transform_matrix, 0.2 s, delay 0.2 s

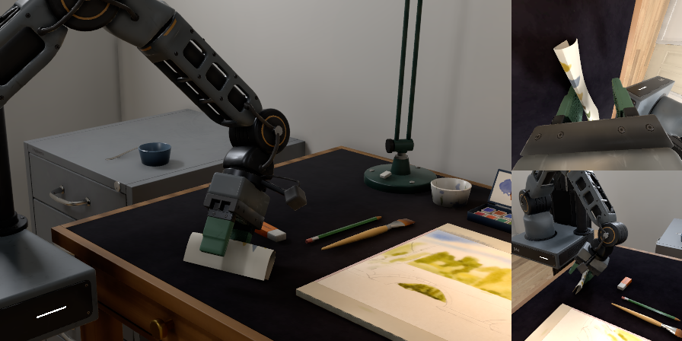R 255 362 32, 18 -55 -81, 25 -78 58, 48. Camera 1074 -326 500, -70 64 -31, 68 74 0
matrix: 0.952 0.245 0.181 0.255 0.305 -0.776 -0.553 0.362 0.005 0.582 -0.813 0.032; gripper: 0.048

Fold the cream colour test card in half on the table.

matrix: 0.952 0.246 0.180 0.254 0.305 -0.776 -0.553 0.367 0.004 0.581 -0.814 0.041; gripper: 0.094
